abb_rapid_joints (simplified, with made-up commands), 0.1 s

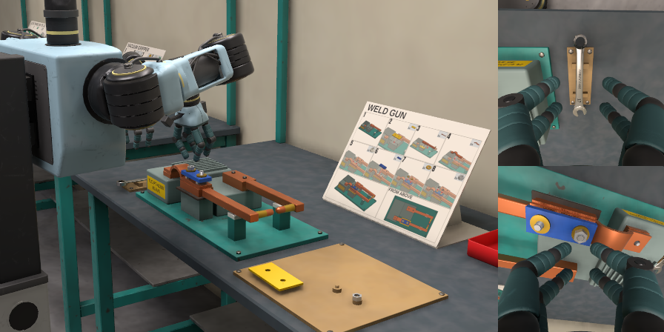R joints 100 -11 -105 71 -84 73 161, 455 139 154, 17 4 -98, -18 98 0, 21, tips 19 -19 131, 19 19 131, -19 19 131, -19 -18 131. L joints 107 79 -116 101 -91 79 106, 449 425 130, 3 3 -100, 11 99 3, 49, tips 19 33 131, 19 -32 131, -19 -32 131, -19 33 131. Torso joints 766. Base. Camera -524 -1290 611, 60 75 -27, 78 -63 1
T_ROB_R: MoveAbsJ [100.2,-10.6,-105.2,71.5,-84.5,73.5,161.3], v10, fine, tool0;
T_ROB_R: g_MoveTo 20.9;
T_ROB_R: Set_thumb [18.8,-18.5,131.2];
T_ROB_R: Set_index [18.6,18.6,130.9];
T_ROB_R: Set_middle [-18.6,18.9,131.1];
T_ROB_R: Set_ring [-18.6,-18.5,130.8];
T_ROB_L: MoveAbsJ [106.9,78.7,-116.1,100.9,-90.8,78.8,105.7], v10, fine, tool0;
T_ROB_L: g_MoveTo 48.9;
T_ROB_L: Set_thumb [18.6,32.6,130.7];
T_ROB_L: Set_index [18.6,-32.4,130.7];
T_ROB_L: Set_middle [-18.6,-32.4,130.9];
T_ROB_L: Set_ring [-18.6,32.6,131.1];
Set_torso [766.2];
Set_base [0.0,0.0,0.0];

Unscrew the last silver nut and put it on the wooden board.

T_ROB_R: MoveAbsJ [99.0,-10.6,-106.5,72.0,-85.5,72.1,162.1], v60, fine, tool0;
T_ROB_R: g_MoveTo 21.2;
T_ROB_R: Set_index [18.6,18.9,131.0];
T_ROB_R: Set_middle [-18.6,19.1,131.3];
T_ROB_R: Set_ring [-18.6,-18.6,130.9];
T_ROB_L: g_MoveTo 49.4;
T_ROB_L: Set_thumb [18.6,32.8,130.7];
T_ROB_L: Set_index [18.6,-32.8,130.8];
T_ROB_L: Set_middle [-18.6,-32.8,131.0];
T_ROB_L: Set_ring [-18.6,33.0,131.2];
